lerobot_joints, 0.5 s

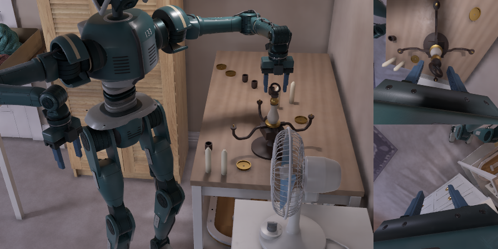R joints 79 95 -73 130 -88 89 -161, 316 -376 1081, 8 2 -100, -29 96 -1, 60. L joints 74 72 -63 101 87 -102 -11, 431 397 1093, 0 0 -100, 63 78 0, 58. Torso joints 486. Base. Camera 1464 -779 1940, -68 50 -54, 61 79 -3
{"right_j1.pos": 78.8, "right_j2.pos": 94.9, "right_j3.pos": -73.3, "right_j4.pos": 130.4, "right_j5.pos": -87.6, "right_j6.pos": 89.0, "right_j7.pos": -161.1, "right_grip.pos": 55, "left_j1.pos": 73.7, "left_j2.pos": 71.8, "left_j3.pos": -62.9, "left_j4.pos": 101.4, "left_j5.pos": 87.3, "left_j6.pos": -102.2, "left_j7.pos": -11.0, "left_grip.pos": 53, "t1.pos": 485.9, "forward.pos": 0.0, "left.pos": 0.0, "turn_left.pos": 0.0}

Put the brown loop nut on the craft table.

{"right_j1.pos": 78.8, "right_j2.pos": 94.9, "right_j3.pos": -73.2, "right_j4.pos": 130.4, "right_j5.pos": -87.5, "right_j6.pos": 89.1, "right_j7.pos": -161.1, "right_grip.pos": 55, "left_j1.pos": 72.8, "left_j2.pos": 71.5, "left_j3.pos": -61.6, "left_j4.pos": 101.1, "left_j5.pos": 87.2, "left_j6.pos": -102.8, "left_j7.pos": -69.0, "left_grip.pos": 53, "t1.pos": 485.8, "forward.pos": 0.0, "left.pos": 0.0, "turn_left.pos": 0.0}
